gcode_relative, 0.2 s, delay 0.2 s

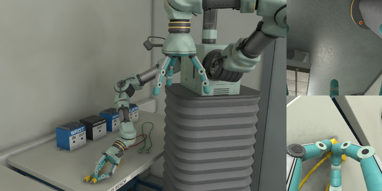R 531 50 25, 65 51 -56, 75 -51 41, 3, tips 0 -12 145, 3 2 141, -9 10 145. L 299 414 484, 0 0 -100, 0 -100 0, 142, tips 0 82 147, 71 -41 147, -71 -41 147. Base. Camera 537 1131 627, -19 -96 -22, -98 19 1

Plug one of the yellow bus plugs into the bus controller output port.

T1 G91 G1 X-7.9 Y-28.7 Z20.4 A6.1 B0.0 C-4.4 S0.0
T2 G91 G1 X0.2 Y0.3 Z-0.2
